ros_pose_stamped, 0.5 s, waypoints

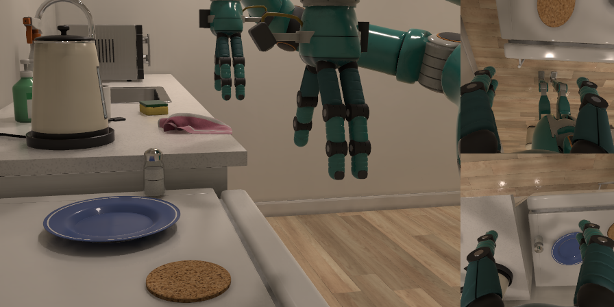R 535 -207 195, 0 0 -100, 0 100 0, 126, tips 0 -75 146, 12 74 147, -12 74 147. L 498 188 167, 1 0 -100, -1 -100 0, 126, tips 0 75 145, 12 -74 147, -12 -74 147. Camera 695 717 286, -18 -96 -22, -98 18 0
right_pose: {position: {x: 0.5345, y: -0.2071, z: 0.1949}, orientation: {x: 0.000, y: 1.000, z: 0.000, w: 0.001}}
right_gripper: {position: 0.1261}
right_thumb: {thumb_x: 0.0000, thumb_y: -0.0749, thumb_z: 0.1456}
right_index: {index_x: 0.0115, index_y: 0.0736, index_z: 0.1468}
right_middle: {middle_x: -0.0115, middle_y: 0.0736, middle_z: 0.1468}
left_pose: {position: {x: 0.4976, y: 0.1875, z: 0.1670}, orientation: {x: 1.000, y: -0.003, z: 0.005, w: 0.001}}
left_gripper: {position: 0.1261}
left_thumb: {thumb_x: 0.0000, thumb_y: 0.0749, thumb_z: 0.1455}
left_index: {index_x: 0.0115, index_y: -0.0738, index_z: 0.1466}
left_middle: {middle_x: -0.0115, middle_y: -0.0738, middle_z: 0.1466}

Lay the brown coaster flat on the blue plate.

right_pose: {position: {x: 0.5345, y: -0.2072, z: 0.1950}, orientation: {x: 0.000, y: 1.000, z: 0.000, w: 0.001}}
left_pose: {position: {x: 0.5687, y: 0.1630, z: 0.1265}, orientation: {x: 0.994, y: -0.065, z: 0.085, w: 0.006}}
left_gripper: {position: 0.1220}
left_thumb: {thumb_x: 0.0000, thumb_y: 0.0714, thumb_z: 0.1464}
left_index: {index_x: 0.0115, index_y: -0.0728, index_z: 0.1469}
left_middle: {middle_x: -0.0115, middle_y: -0.0728, middle_z: 0.1469}
